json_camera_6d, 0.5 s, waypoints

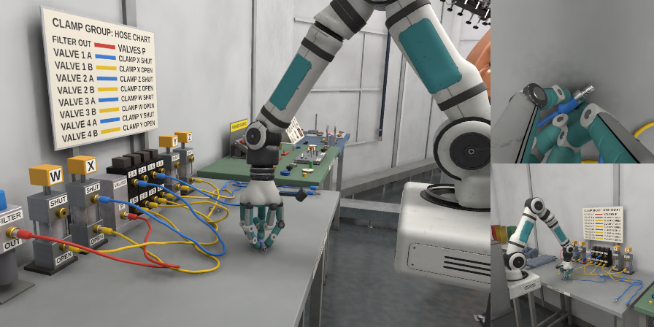R 37 187 893, -2 100 4, -97 -1 -25, 15, tips 0 -17 147, -20 6 93, 9 13 147, -7 11 148, 12 3 124. Base. Camera 393, 1 -98 -22
{"arm": {"position": [0.037, 0.187, 0.893], "rotation": [0.246, 0.040, -0.968, -0.969, -0.011, -0.247], "gripper": 0.015, "thumb": [0.000, -0.017, 0.147], "index": [-0.020, 0.006, 0.093], "middle": [0.009, 0.013, 0.147], "ring": [-0.007, 0.011, 0.148], "little": [0.012, 0.003, 0.124]}, "base": [0.000, 0.000, 0.000]}

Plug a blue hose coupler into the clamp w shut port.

{"arm": {"position": [0.038, 0.189, 0.893], "rotation": [0.246, 0.039, -0.968, -0.969, -0.009, -0.247], "gripper": 0.015, "thumb": [0.000, -0.007, 0.138], "index": [-0.020, 0.006, 0.093], "middle": [0.009, 0.013, 0.147], "ring": [-0.014, 0.018, 0.147], "little": [0.012, 0.004, 0.124]}, "base": [0.000, 0.000, 0.000]}
